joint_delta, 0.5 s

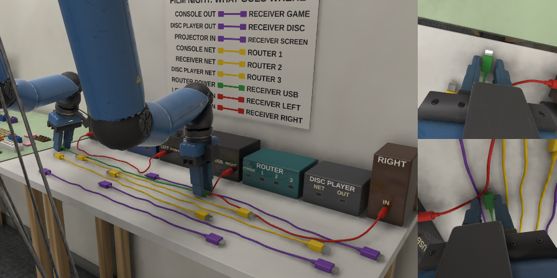R joints -17 7 86 -5 -94 105, 462 -114 18, 0 -8 -100, -100 -3 0, 26. L joints 25 9 81 -18 -81 68, 449 467 16, -1 34 -94, 100 3 0, 26. Torso joints 682. Base. Camera -264 -700 426, 75 59 -29, 62 -79 0

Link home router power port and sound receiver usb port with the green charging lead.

R499499499500501501474 L500501496500502501474 B500500500
